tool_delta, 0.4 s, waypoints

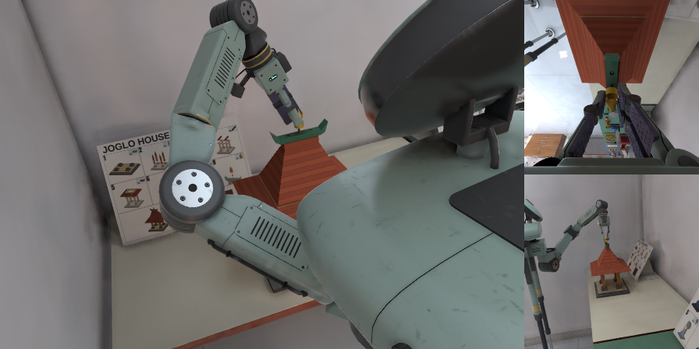R 31 375 830, 41 91 12, -30 1 95, 19. Base. Camera 768, -5 53 85, 99 10 0

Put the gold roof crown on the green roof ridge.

R504499510499499500499 B500500500
